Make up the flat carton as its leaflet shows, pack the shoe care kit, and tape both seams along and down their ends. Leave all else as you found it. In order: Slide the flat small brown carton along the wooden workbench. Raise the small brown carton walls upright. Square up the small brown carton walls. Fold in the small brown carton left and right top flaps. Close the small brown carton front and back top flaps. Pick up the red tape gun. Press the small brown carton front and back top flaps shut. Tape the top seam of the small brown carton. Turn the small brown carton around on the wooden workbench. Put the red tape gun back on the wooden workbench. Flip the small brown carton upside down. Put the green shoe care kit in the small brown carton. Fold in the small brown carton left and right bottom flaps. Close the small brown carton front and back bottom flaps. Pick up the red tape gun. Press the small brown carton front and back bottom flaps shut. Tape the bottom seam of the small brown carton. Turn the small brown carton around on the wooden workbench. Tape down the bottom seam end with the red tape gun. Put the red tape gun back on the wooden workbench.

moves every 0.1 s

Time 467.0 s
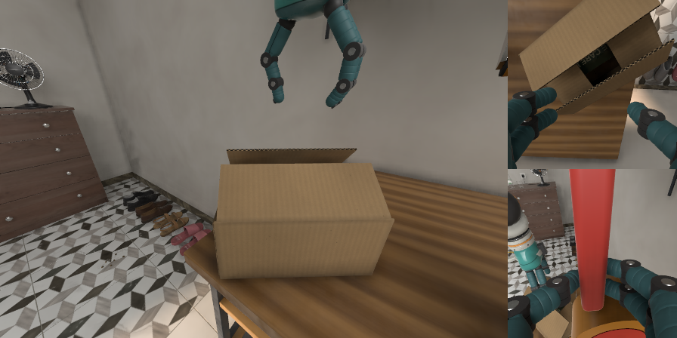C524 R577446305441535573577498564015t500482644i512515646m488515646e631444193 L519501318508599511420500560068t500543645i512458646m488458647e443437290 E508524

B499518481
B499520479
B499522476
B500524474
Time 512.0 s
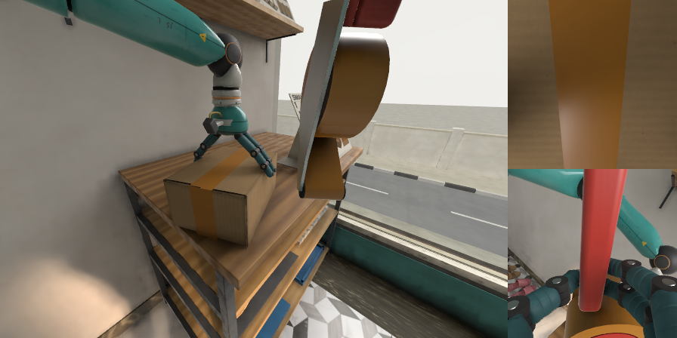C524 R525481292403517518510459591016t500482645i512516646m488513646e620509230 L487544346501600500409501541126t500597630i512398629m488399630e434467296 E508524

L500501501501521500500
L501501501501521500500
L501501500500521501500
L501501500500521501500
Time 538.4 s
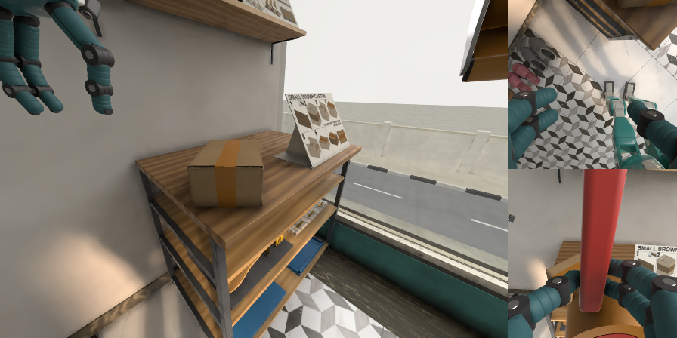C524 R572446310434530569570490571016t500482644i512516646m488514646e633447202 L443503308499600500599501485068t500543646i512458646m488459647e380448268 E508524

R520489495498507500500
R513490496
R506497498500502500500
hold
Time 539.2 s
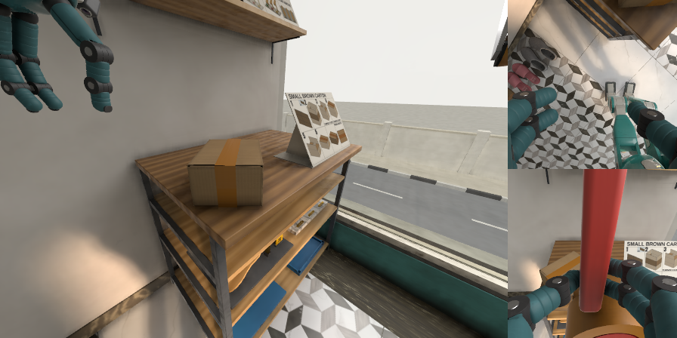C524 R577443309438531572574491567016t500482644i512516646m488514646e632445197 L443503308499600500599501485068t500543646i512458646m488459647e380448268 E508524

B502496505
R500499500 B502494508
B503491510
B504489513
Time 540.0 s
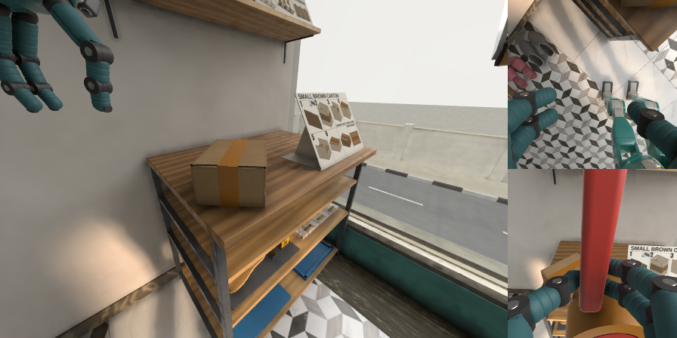C524 R577443309438531572574490567016t500482644i512516646m488514646e631445196 L443503308500600500599500485068t500543646i512458646m488459647e380448269 E508524

B507479525
B508478527
B509477529
B509475531
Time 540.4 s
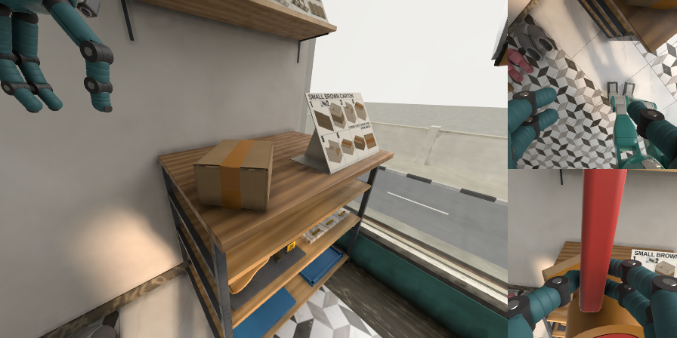C524 R577443309438531572574490567016t500482644i512516646m488514646e631445195 L443503308499600500599501485068t500543646i512458646m488459647e380448269 E508524

B510473533
B510472535
B511470537
B512469538
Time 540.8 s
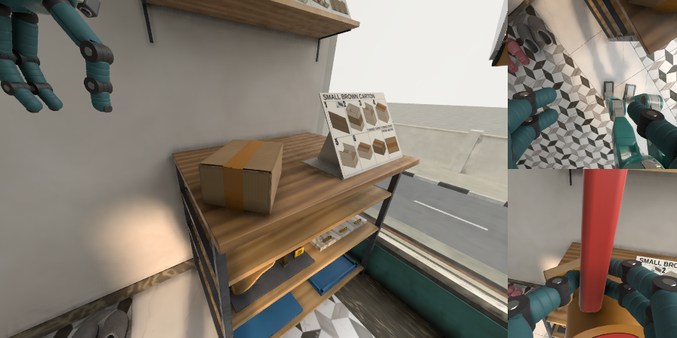C524 R577443309438531572574491567016t500482644i512516646m488514646e632445197 L443503308499600500599501485068t500543646i512458646m488459647e380448268 E508524

B512468540
B513466542
B513465542
B513464543
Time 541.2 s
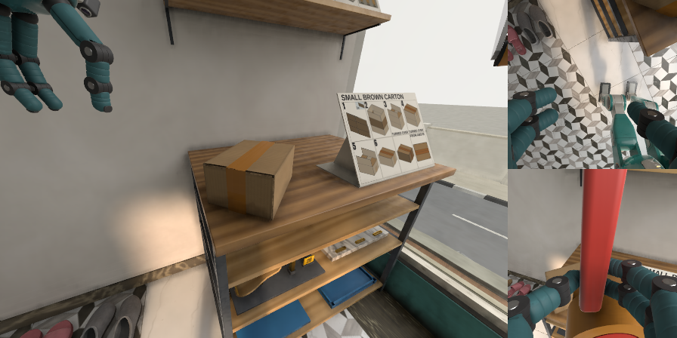C524 R577443309438531572574491567016t500482644i512516646m488514646e630445195 L443503308499600500599501485068t500543646i512458646m488459647e379448269 E508524

B514464545
B515463547
B515462547
B514461547
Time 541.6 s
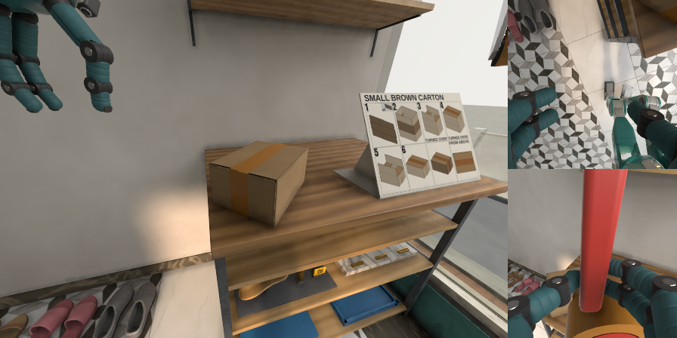C524 R577443309438531572574491567016t500482644i512516646m488514646e630445194 L443503308499600500599501485068t500543646i512458646m488459647e379448269 E508524

B515461548
B515461549
B515461549
B515460549
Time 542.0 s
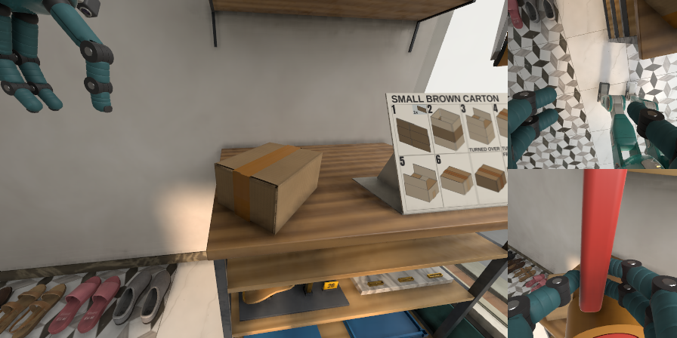C524 R577443309438531572574491567016t500482644i512516646m488514646e630445194 L443503308499600500599501485068t500543646i512458646m488459647e379448270 E508524

B516460550
B516460549
B515460549
B515461549
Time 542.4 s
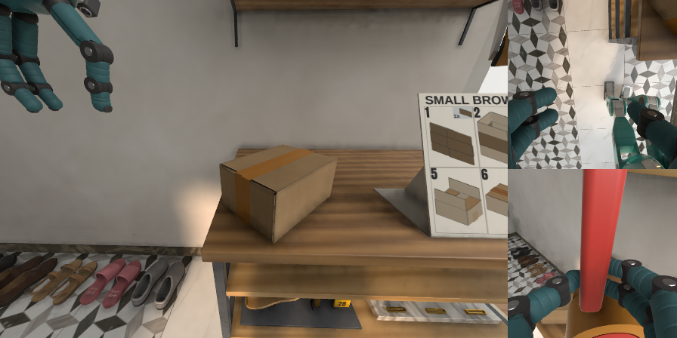C524 R577443309438531572574491567016t500482644i512516646m488514646e630445194 L443503308499600500599501485068t500543646i512458646m488459647e379448270 E508524

B515461549
R500499500 B515461548
B514462547
B514462546
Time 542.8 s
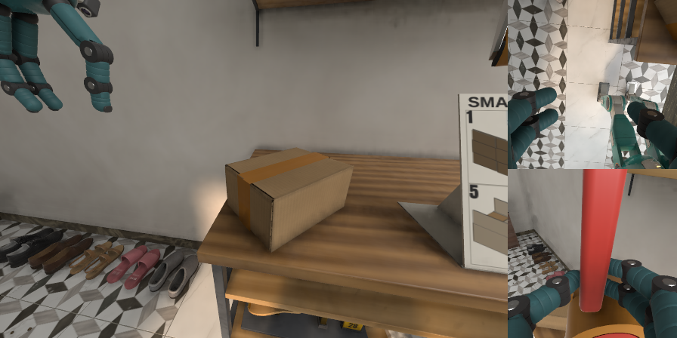C524 R577443309438531572574491567016t500482644i512516646m488514646e630445194 L443503308499600500599501485068t500543646i512458646m488459647e379448270 E508524

B514463545
B514464544
B513465543
B513466542
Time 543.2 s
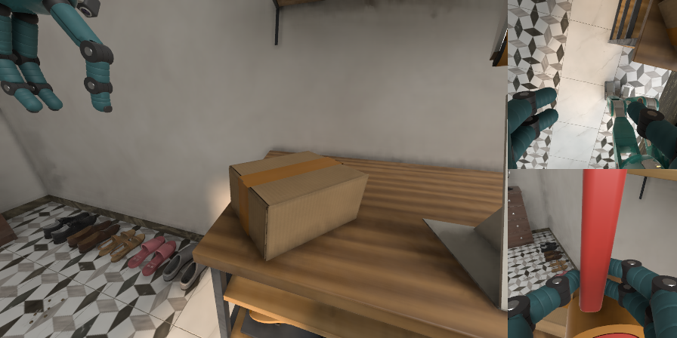C524 R577443309438531572574491567016t500482644i512516646m488514646e630445195 L443503308499600500599501485068t500543646i512458646m488459647e379448269 E508524

B513467541
B512469539
B511470538
B511471536
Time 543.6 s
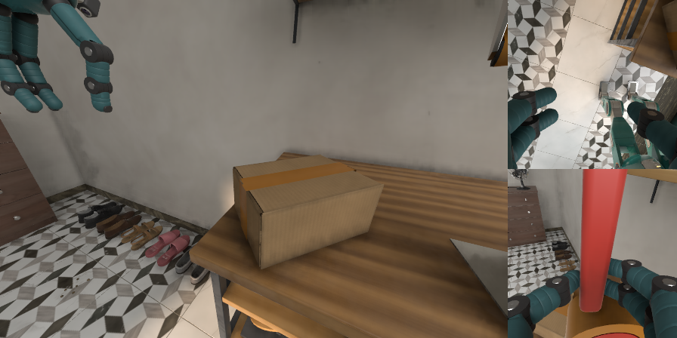C524 R577443309438531572574491567016t500482644i512516646m488514646e630445195 L443503308499600500599501485068t500543646i512458646m488459647e379448269 E508524

B510472533
B509474532
B509476530
B508478528
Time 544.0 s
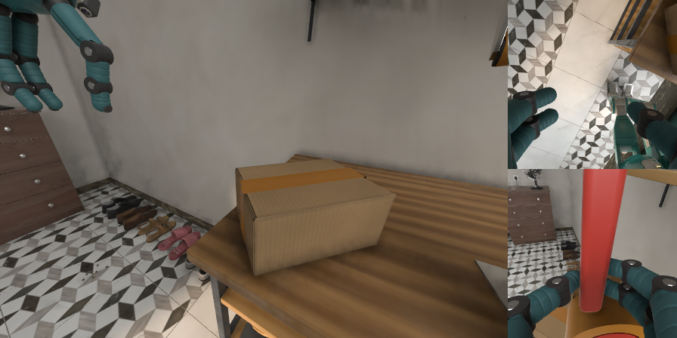C524 R577443309438531572574491567016t500482644i512516646m488514646e631445196 L443503308499600500599501485068t500543646i512458646m488459647e380448269 E508524

B507479525
B507481523
B507483521
B506485519
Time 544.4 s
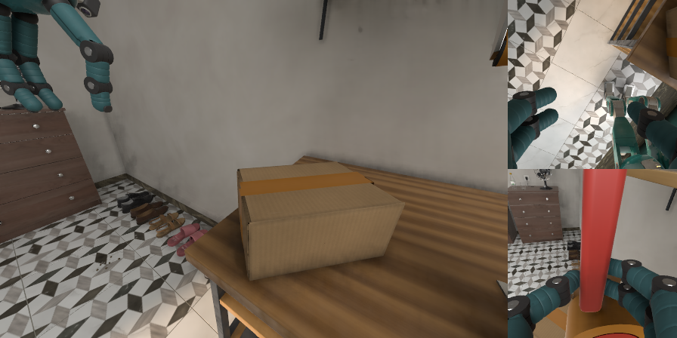C524 R577443309438531572574491567016t500482644i512516646m488514646e631445196 L443503308499600500599501485068t500543646i512458646m488459647e380448268 E508524

B504486516
B503488514
B503491512
B503493509
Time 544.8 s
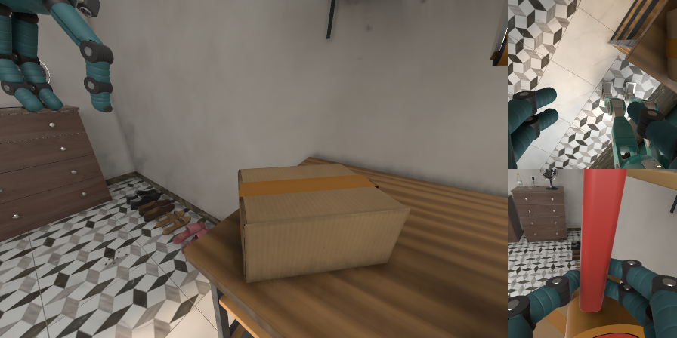C524 R577443309438531572574491567016t500482644i512516646m488514646e631445197 L443503308499600500599501485068t500543646i512458646m488459647e380448268 E508524

B502495506
B501497504
hold
hold
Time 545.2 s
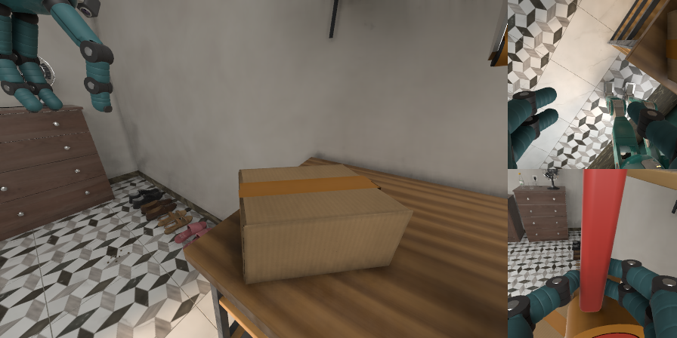C524 R577443309438531572574491567016t500482644i512516646m488514646e632445197 L443503308499600500599501485068t500543646i512458646m488459647e380448268 E508524

hold
hold
hold
hold
hold
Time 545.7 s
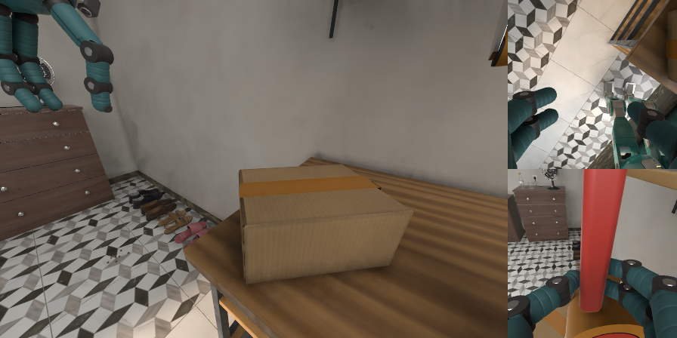C524 R577443309438531572574491567016t500482644i512516646m488514646e632445197 L443503308499600500599501485068t500543646i512458646m488459647e380448268 E508524

R501501499
R510512499499499499500
R520524499498498499500
R525530498498498499500
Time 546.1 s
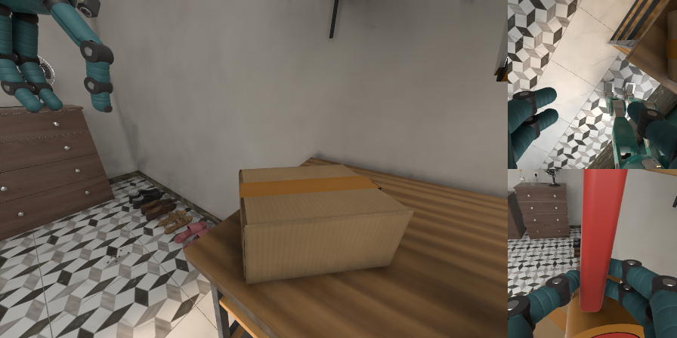C524 R581448309437532571572491568016t500482644i512516646m488514646e632445195 L443503308499600500599501485068t500543646i512458646m488459647e380448268 E508524

R524530497497498498500
R522530495497498497500
R521531492496497496500
R522530490496497495500
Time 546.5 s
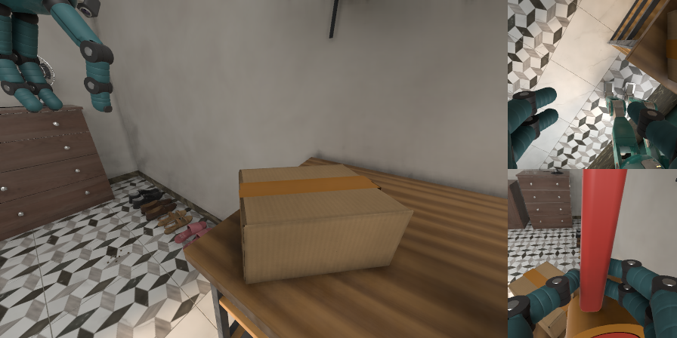C524 R591462306436538567570492571015t500482644i512516646m488514646e632445193 L443503308499600500599501485068t500543646i512458646m488459647e380448268 E508524

R522529491496497494500
R522529491496497495500
R522530490496497495500
R522528489496496493500
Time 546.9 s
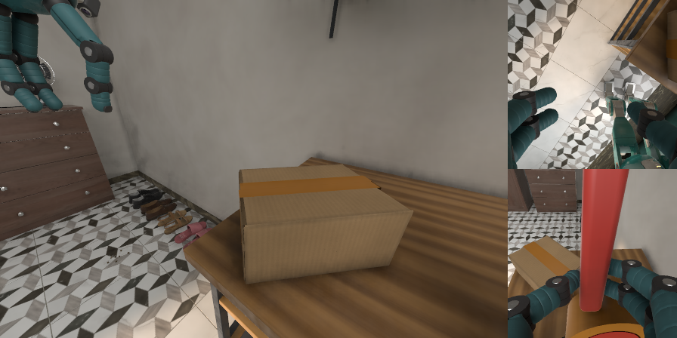C524 R601476302436546562566491575015t500482644i512516646m488514646e632446192 L443503308499600500599501485068t500543646i512458646m488459647e380448268 E508524

R521527488495494491500
R522527488495493491500
R523527489495494491500
R525526489495494491500
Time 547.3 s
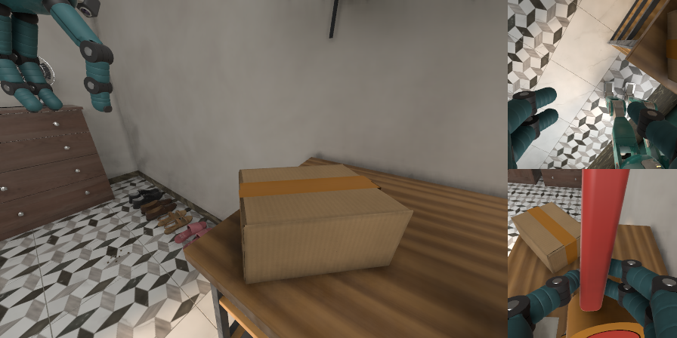C524 R611488297438558552557489581015t500482644i512516646m488514646e633447193 L443503308499600500599501485068t500543646i512458646m488459647e380448268 E508524

R525526489495493491500
R529527487496492490500e501504510
R533527485497490490500
R537528484497488490500
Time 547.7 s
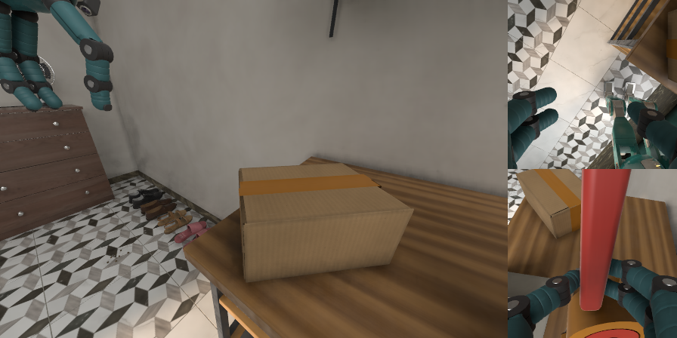C524 R623500291440569540545488588015t500482644i512516645m488514647e633449198 L443502308499600500599501485068t500543646i512458646m488459647e380448268 E508524

R538528485497488490500
R535530485497489490500
R534529485497489491500m500480491
R529525488498490492500
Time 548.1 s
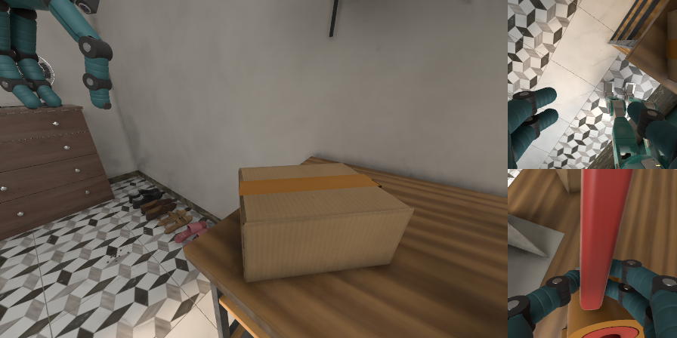C524 R639513284444578527528487595015t500482644i512516645m488514647e634454205 L443502308499600500599501485068t500543646i512458646m488459647e380448268 E508524

R524521490499492492500
R521515491499493492500
R521512491499493493500
R521510492499492493500
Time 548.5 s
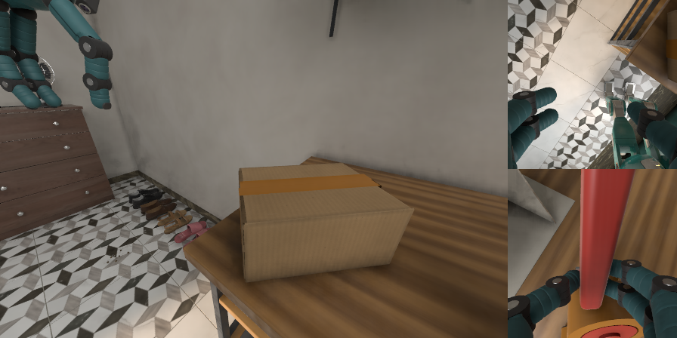C524 R649521280449584519515486598015t500482644i512515645m488514647e635458209 L443502308499600500599501485068t500543646i512458646m488459647e380448268 E508524

R520510492499492493500i500479491m500480490
R517510494499492492500
R514511495499492492500
R512509496500492492500
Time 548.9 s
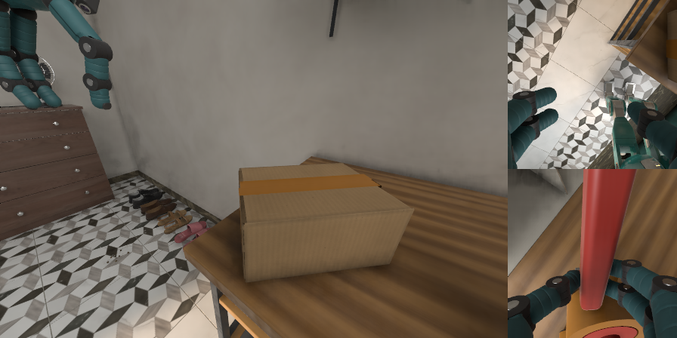C524 R656526277456589512501487599015t500482644i512516646m488514647e634461213 L443502308499600500599501485068t500543646i512458646m488459647e380448268 E508524

R512509496500491492500
R512509496500491492500
R512510496500492492500
R512510496500492492500e499499503
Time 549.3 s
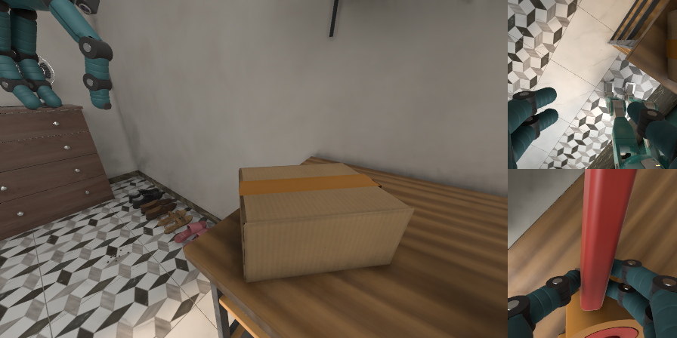C524 R662530275466594506487489599015t500483644i512516646m488514647e634462215 L443502308499600500599501485068t500543646i512458646m488459647e380448268 E508524

R512510496500491492500
R512509497501491492500
R511511496500492493500
R506505498501495495500
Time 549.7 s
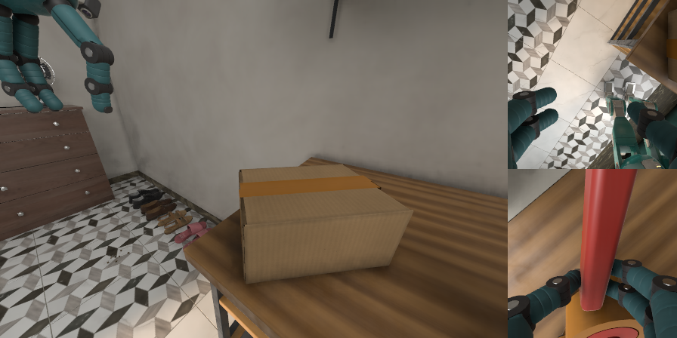C524 R667535273475597502475491596015t500483644i512516646m488514647e634463216 L443503308499600500599501485068t500543646i512458646m488459647e380448268 E508524

R502501499t500524489i500477490m500479490
hold
hold
R503503499501496499500
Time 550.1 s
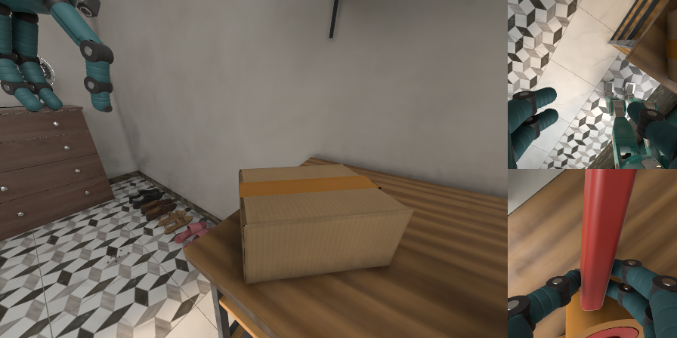C524 R668536273478597502472491596015t500483644i512516646m488514647e634463215 L443503308499600500599501485068t500543646i512458646m488459647e380448268 E508524

R506508498502492497500
R506510498502490495500
R506510498502490495500
R506509498502490495500
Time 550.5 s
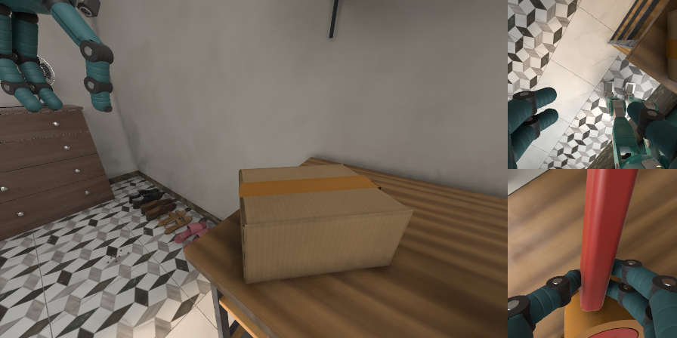C524 R670541272484599501459492591015t500483644i512517647m488514647e634464215 L443503308499600500599501485068t500543646i512458646m488459647e380448268 E508524

R506510499502489496500
R507510498503489496500
R507510498503490496500
R505511498503494496500
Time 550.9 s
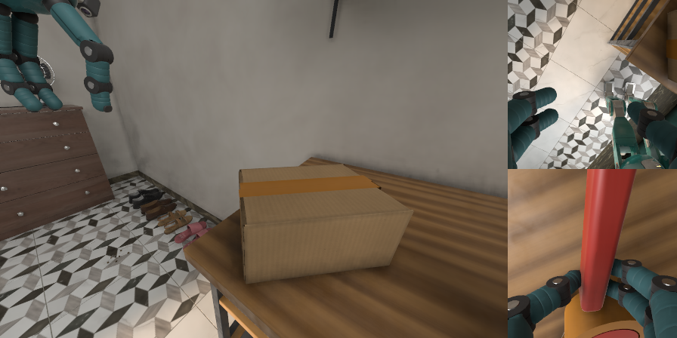C524 R673545271490599502445493583015t500483644i512517647m488514647e635465214 L443503308499600500599501485068t500543646i512458646m488459647e380448268 E508524

R503515498503498496500
R503516497503500496500i500476488m500478489
R503515498503500496500
R503515498503500496500
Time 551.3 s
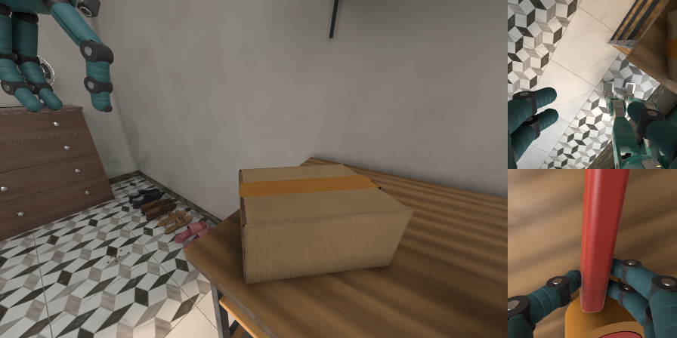C524 R675552270497600506443493582015t500483644i512517647m488514647e635466211 L443503308499600500599501485068t500543646i512458646m488459647e380448268 E508524

R503515497503500496500
R502514498503501496500
R500513499502501497500
R499508500501500499500
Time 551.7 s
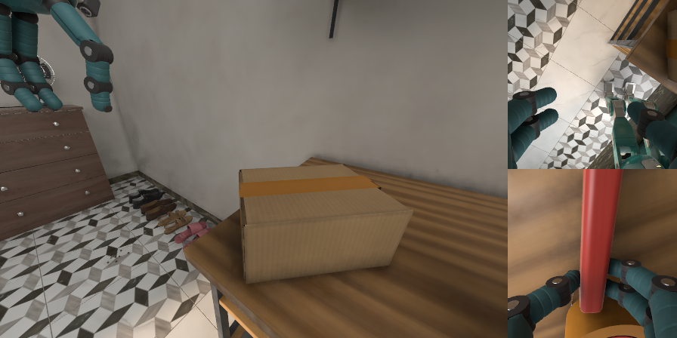C524 R676558270504599510443494582015t500482644i512516646m488513646e636466209 L443503308499600500599501485068t500543646i512458646m488459647e380448268 E508524

hold
Ri500477489m500481491
R500500500
R500500500499500500500t500520492i500483492m500485494
Rt500507498i500494498m500495499
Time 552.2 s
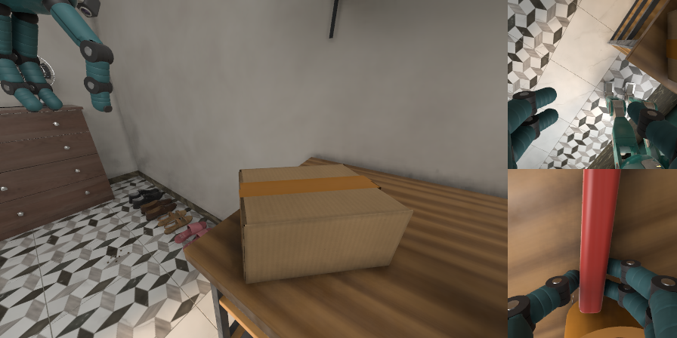C524 R676559269505599510443494582016t500482645i512516646m488513646e636467209 L443503308499600500599501485068t500543646i512458646m488459647e380448268 E508524

Rt500499500i500501500m500501500
Rt500498500i500502500m500502500
Rt500498500i500503500m500503500
Rt500497500i500504500m500504500
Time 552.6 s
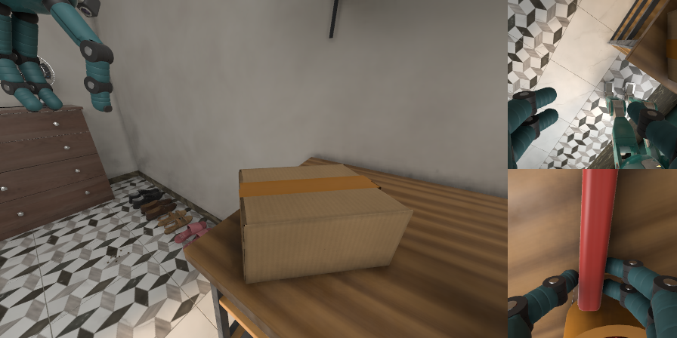C524 R676559269504599510443495582021t500478645i512518647m488516646e636467209 L443503308499600500599501485068t500543646i512458646m488459647e380448268 E508524

R500500500t500487500i500512500m500514501
Rt500484500i500516500m500519501
Rt500489500
Ri500508500
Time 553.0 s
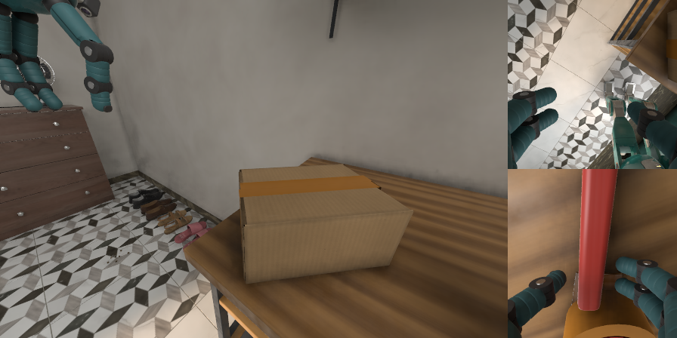C524 R676559270504599510443495582051t500464646i512532647m488532647e636467209 L443503308499600500599501485068t500543646i512458646m488459647e380448268 E508524

hold
hold
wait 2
R500497500
R500483500
